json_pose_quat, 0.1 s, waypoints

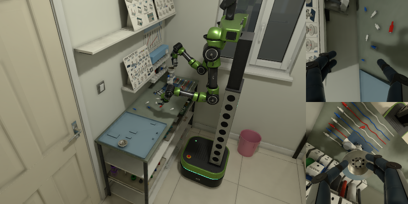R 566 -346 1064, -1 0 -100, -71 71 0, 40, tips 0 -29 146, 12 28 147, -12 28 147. L 504 213 961, 82 -36 -45, -44 13 -89, 98, tips 0 58 146, 12 -57 147, -12 -57 147. Base. Camera -169 1647 1980, 37 -74 -56, -89 -45 0
{"right": {"position": [0.566, -0.346, 1.064], "rotation": [0.003, 0.382, -0.924, -0.001], "gripper": 0.040, "thumb": [0.000, -0.029, 0.146], "index": [0.012, 0.028, 0.147], "middle": [-0.012, 0.028, 0.147]}, "left": {"position": [0.504, 0.213, 0.961], "rotation": [0.275, -0.488, 0.698, -0.446], "gripper": 0.098, "thumb": [0.000, 0.058, 0.146], "index": [0.012, -0.057, 0.147], "middle": [-0.012, -0.057, 0.147]}, "base": [0.000, 0.000, 0.000]}

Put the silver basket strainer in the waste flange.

{"right": {"position": [0.566, -0.347, 1.064]}, "left": {"position": [0.457, 0.291, 0.936], "rotation": [0.290, -0.481, 0.759, -0.331]}, "base": [0.000, -0.001, 0.000]}
